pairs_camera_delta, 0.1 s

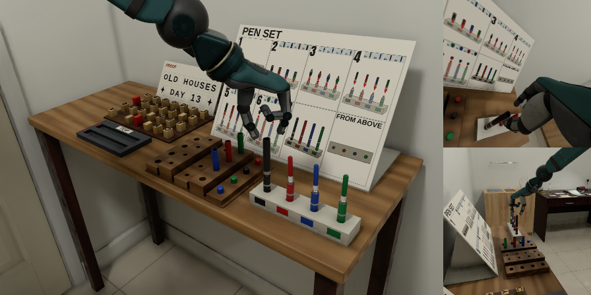R 81 -32 657, 14 86 49, 98 -19 6, 17, tips 15 24 125, 15 70 126, 6 43 74. Camera 1257, -7 -87 -48

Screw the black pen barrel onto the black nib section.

position x=+7 y=+2 z=-8 rotation rx=+0.9 ry=+2.4 rz=-1.0 grip=-1 thumb thumb_x=+0 thumb_y=+0 thumb_z=+0 index index_x=+0 index_y=+0 index_z=+0 middle middle_x=+0 middle_y=+0 middle_z=+0
